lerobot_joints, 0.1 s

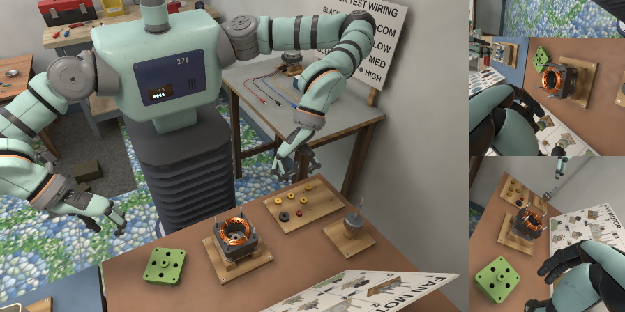R joints 32 67 -7 121 118 -93 13, 423 -250 202, 0 0 -100, 49 87 0, 30, tips 13 18 104, 20 61 105, 5 61 105. L joints 85 72 -71 114 112 -61 -36, 494 149 211, 50 10 -86, 20 95 23, 28, tips 13 -12 92, 13 -68 93, 5 -36 62. Torso joints 244. Base. Camera 833 -146 664, -69 30 -66, 43 90 -5
{"right_j1.pos": 31.5, "right_j2.pos": 67.3, "right_j3.pos": -7.5, "right_j4.pos": 120.7, "right_j5.pos": 118.5, "right_j6.pos": -93.5, "right_j7.pos": 12.7, "right_grip.pos": 38, "right_thumb_x.pos": 12.6, "right_thumb_y.pos": 17.9, "right_thumb_z.pos": 104.1, "right_index_x.pos": 20.2, "right_index_y.pos": 60.8, "right_index_z.pos": 105.4, "right_middle_x.pos": 5.3, "right_middle_y.pos": 60.8, "right_middle_z.pos": 105.3, "left_j1.pos": 85.0, "left_j2.pos": 71.6, "left_j3.pos": -71.0, "left_j4.pos": 114.5, "left_j5.pos": 111.8, "left_j6.pos": -61.1, "left_j7.pos": -36.4, "left_grip.pos": 35, "left_thumb_x.pos": 13.3, "left_thumb_y.pos": -11.6, "left_thumb_z.pos": 91.5, "left_index_x.pos": 13.0, "left_index_y.pos": -68.1, "left_index_z.pos": 92.6, "left_middle_x.pos": 5.0, "left_middle_y.pos": -36.3, "left_middle_z.pos": 62.5, "t1.pos": 243.9, "forward.pos": 0.0, "left.pos": 0.0, "turn_left.pos": 0.0}

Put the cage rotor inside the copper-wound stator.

{"right_j1.pos": 31.7, "right_j2.pos": 67.2, "right_j3.pos": -7.6, "right_j4.pos": 120.6, "right_j5.pos": 118.5, "right_j6.pos": -93.5, "right_j7.pos": 12.7, "right_grip.pos": 38, "right_thumb_x.pos": 13.0, "right_thumb_y.pos": 17.8, "right_thumb_z.pos": 103.8, "right_index_x.pos": 19.5, "right_index_y.pos": 60.9, "right_index_z.pos": 104.7, "right_middle_x.pos": 5.3, "right_middle_y.pos": 61.3, "right_middle_z.pos": 105.0, "left_j1.pos": 75.6, "left_j2.pos": 79.3, "left_j3.pos": -67.2, "left_j4.pos": 120.4, "left_j5.pos": 89.4, "left_j6.pos": -45.2, "left_j7.pos": -36.2, "left_grip.pos": 18, "left_thumb_x.pos": 14.3, "left_thumb_y.pos": -22.6, "left_thumb_z.pos": 90.5, "left_index_x.pos": 14.0, "left_index_y.pos": -59.1, "left_index_z.pos": 91.6, "left_middle_x.pos": 5.0, "left_middle_y.pos": -36.2, "left_middle_z.pos": 62.3, "t1.pos": 243.9, "forward.pos": 0.0, "left.pos": -0.1, "turn_left.pos": 0.0}
